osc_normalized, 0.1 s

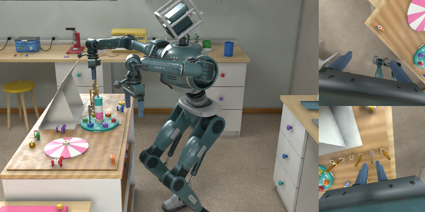R 374 -466 156, 0 0 -100, -50 -87 0, 24. L 500 344 255, 0 0 -100, 0 -100 0, 110. Base. Camera 1171 1700 887, -47 -80 -38, -86 51 0

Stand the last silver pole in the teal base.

[0.001, -0.005, -0.046, 0.000, 0.000, 0.000, 0.57, 0.000, 0.000, 0.000, 0.000, 0.000, 0.000, -1.00, 0.000, 0.000, 0.000]
